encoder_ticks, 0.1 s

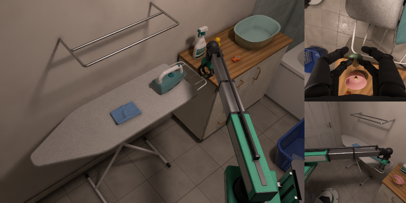R joints 78 201 209 0 -90 -49, 229 -872 108, 1 0 -100, 87 -49 0, 30, tips 18 -23 146, 18 23 147, -18 13 146, -18 -13 147. Torso joints 864. Camera 471 579 1487, 5 -64 -76, -99 -12 3
2941,201,209,2052,1022,1493,30,18,-23,146,18,23,147,-18,13,146,-18,-13,147,864

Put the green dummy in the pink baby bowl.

2966,220,229,2050,1024,1468,30,18,-23,146,18,23,147,-18,9,145,-18,-8,145,864
